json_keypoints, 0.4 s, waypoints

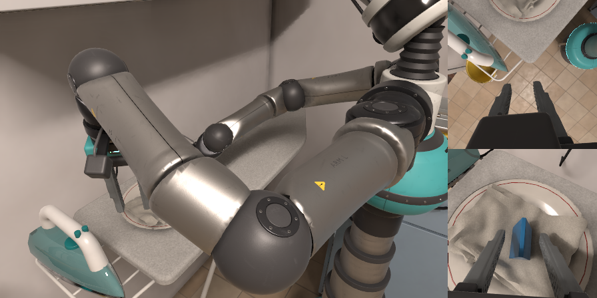R 500 197 926, 58 28 -76, 43 -90 0, 52. L 336 417 1107, 11 -10 -99, -71 -71 -1, 32. Camera -26 641 1435, 52 -70 -50, -81 -58 -3
{"right": {"points": [430.5, 163.3, 1016.9, 484.9, 229.6, 925.7, 516.0, 165.0, 925.4]}, "left": {"points": [323.0, 428.0, 1226.1, 317.2, 397.9, 1107.1, 354.2, 435.1, 1107.5]}}

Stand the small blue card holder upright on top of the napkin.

{"right": {"points": [403.9, 146.2, 1111.2, 458.2, 212.5, 1019.9, 489.3, 147.9, 1019.6]}, "left": {"points": [323.0, 427.8, 1226.2, 317.2, 397.8, 1107.2, 354.2, 434.9, 1107.6]}}
